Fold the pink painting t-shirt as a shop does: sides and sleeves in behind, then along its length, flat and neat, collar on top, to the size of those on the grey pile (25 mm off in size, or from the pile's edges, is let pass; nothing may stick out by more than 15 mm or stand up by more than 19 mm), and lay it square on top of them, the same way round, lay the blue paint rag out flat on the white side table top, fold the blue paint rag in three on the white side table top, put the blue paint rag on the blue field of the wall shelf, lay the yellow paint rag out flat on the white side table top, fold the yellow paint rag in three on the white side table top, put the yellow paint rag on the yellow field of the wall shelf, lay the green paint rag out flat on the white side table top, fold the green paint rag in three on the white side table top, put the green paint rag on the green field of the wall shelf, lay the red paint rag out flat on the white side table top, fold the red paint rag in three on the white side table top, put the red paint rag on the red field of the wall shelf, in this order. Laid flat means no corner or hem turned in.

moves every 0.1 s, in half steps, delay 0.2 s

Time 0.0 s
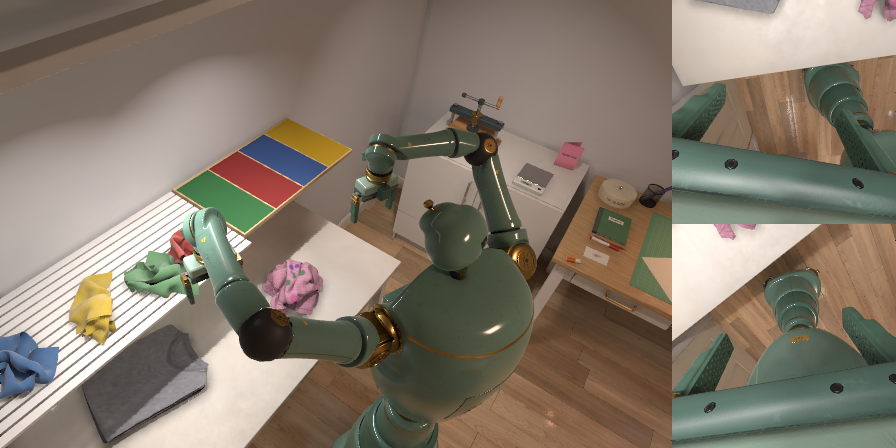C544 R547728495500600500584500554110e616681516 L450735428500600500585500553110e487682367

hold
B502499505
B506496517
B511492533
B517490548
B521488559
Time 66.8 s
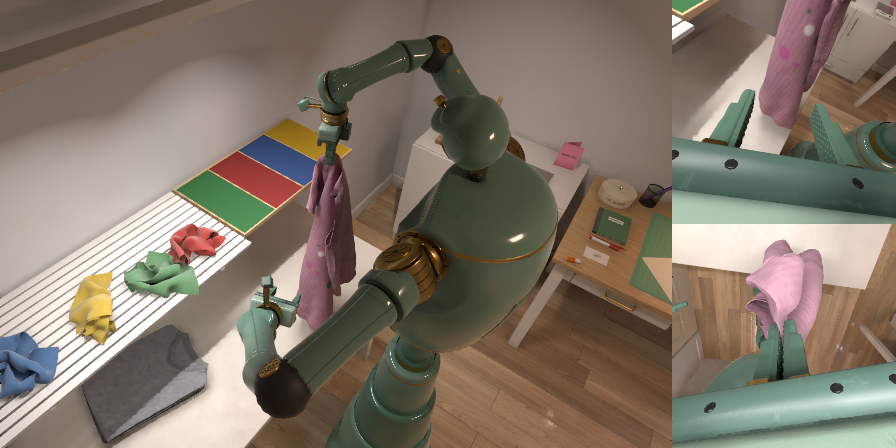C544 R515691504500600499526501597002e577629541 L492756444524548584596502472056e498685343

L512518504508496497503
L519526512513496494500
L531540519517496494495
L540546522519494493500e555596501
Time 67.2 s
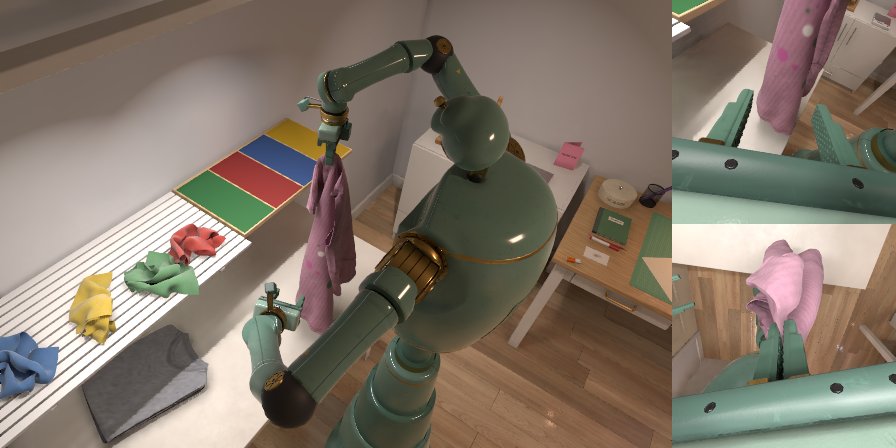C544 R515691504500600499526501597002e577629541 L494759445523543587596502473059e500691342

L550548530520494495500
L557548535520496495500e576604516
R503498501 L560542540521496496500e588604523
L560542540518496496500e596596532
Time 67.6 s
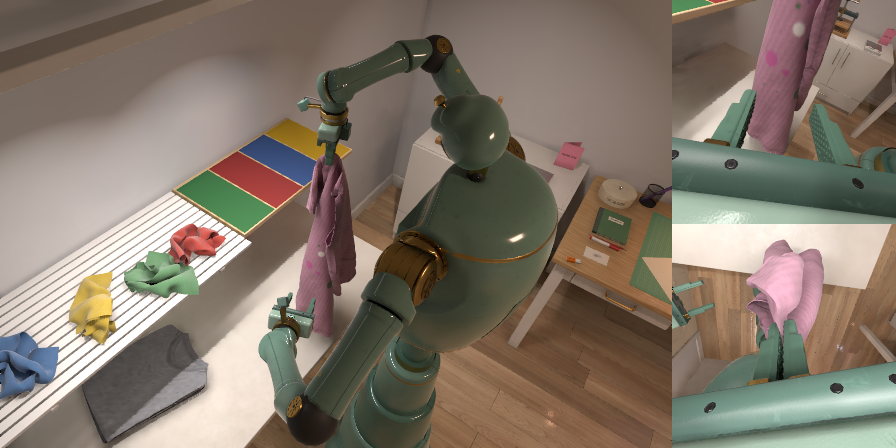C544 R515691504500600499526501597002e577629541 L505771452522527594597501477054e515717344

L561542542518496496500e603590544
L553538535517498497500e593574548
L542528526512498497500e572550540
L526516515508498497500
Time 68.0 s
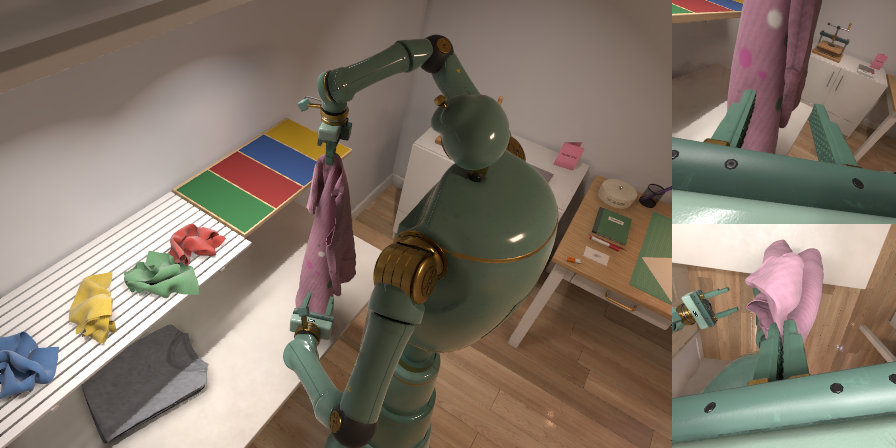C544 R515691504500600499526501597002e577629541 L516779459521514597598501479054e531732350

L510508505
L501502502
hold
hold
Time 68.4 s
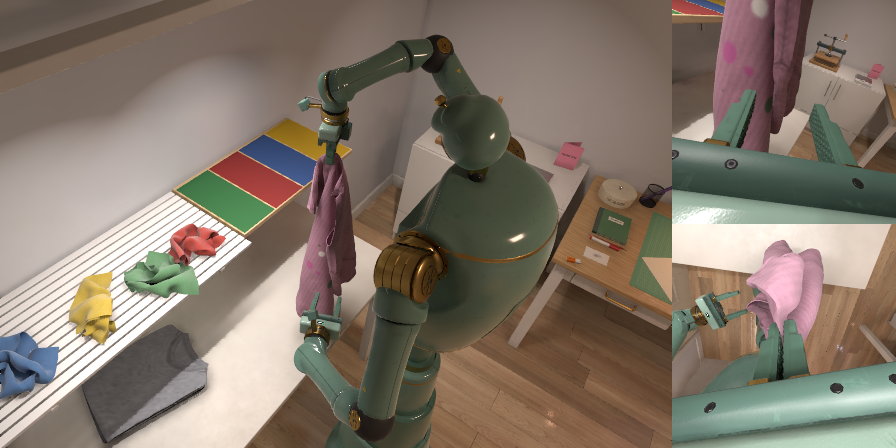C544 R516691504500600499526501597002e577629541 L521782462520508598598501480054e542739356

hold
hold
hold
hold
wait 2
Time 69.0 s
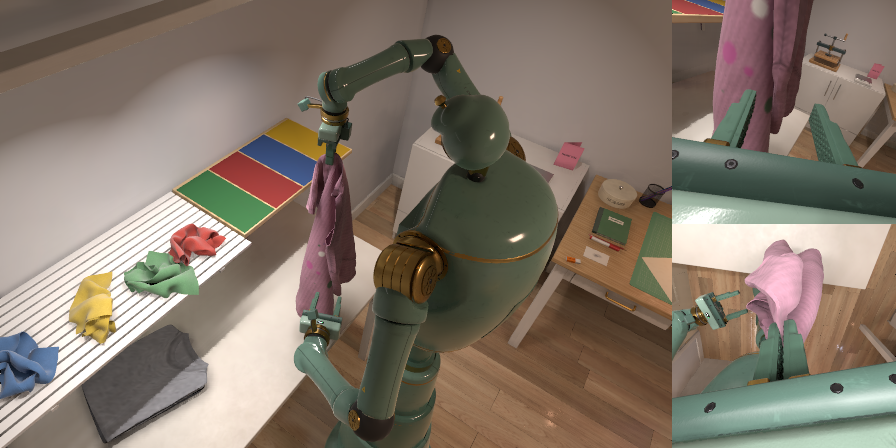C544 R516691504500600499526501597002e577629541 L521782462520509598598501480054e541739356

hold
hold
hold
hold
hold
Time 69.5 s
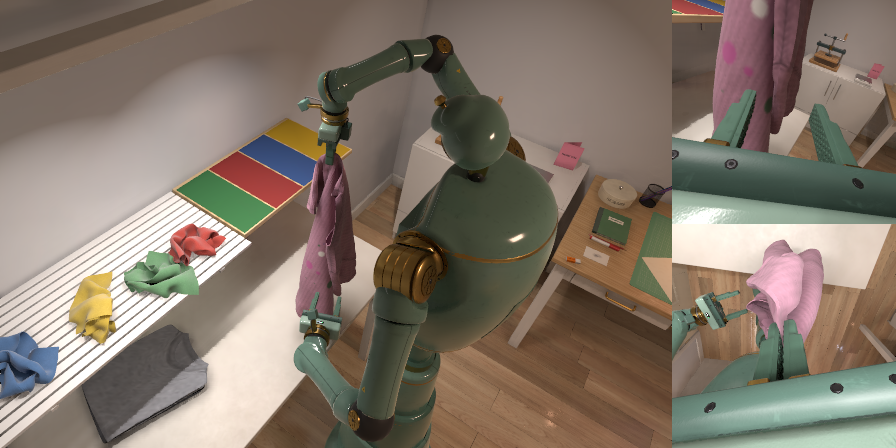C544 R515691504500600499526501597002e577629541 L520782462520509598598501480054e541739356

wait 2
L503498508500500500503
L503498520500500500493
L505498535
L507498545500500500494
L506498548
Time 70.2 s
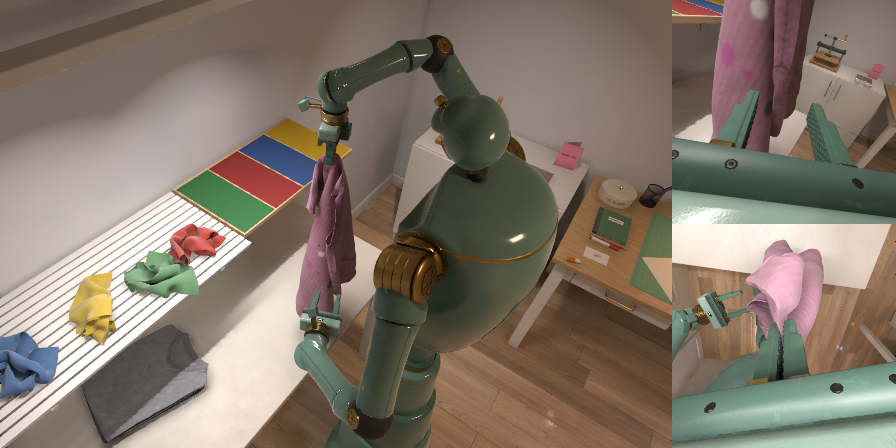C544 R516691504500600499526501597002e577629541 L521782465520509598598501480047e541740357

L506498543
L507500541
L506500536
L508500535
